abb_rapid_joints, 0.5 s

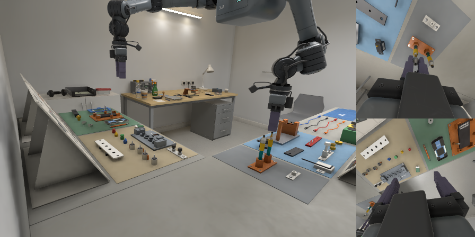R joints 83 19 -108 64 -69 3 137, 577 -161 286, 0 0 -100, 0 -100 0, 94. L joints -40 -1 36 118 -74 -67 168, 121 368 147, 0 0 -100, 82 58 0, 16. Torso joints 730. Base. Camera 719 844 360, -40 -87 -28, -91 40 4
T_ROB_R: MoveAbsJ [83.1,18.7,-107.6,63.9,-69.4,2.7,136.7], vmax, fine, tool0;
T_ROB_R: g_MoveTo 94.0;
T_ROB_L: MoveAbsJ [-40.2,-1.1,36.3,118.0,-74.1,-67.3,168.0], vmax, fine, tool0;
T_ROB_L: g_MoveTo 15.9;
Set_torso [729.6];
Set_base [0.0,0.0,0.0];

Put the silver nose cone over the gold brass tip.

T_ROB_L: MoveAbsJ [-39.8,-4.0,37.2,116.3,-67.3,-68.1,158.7], vmax, fine, tool0;
T_ROB_L: g_MoveTo 0.0;
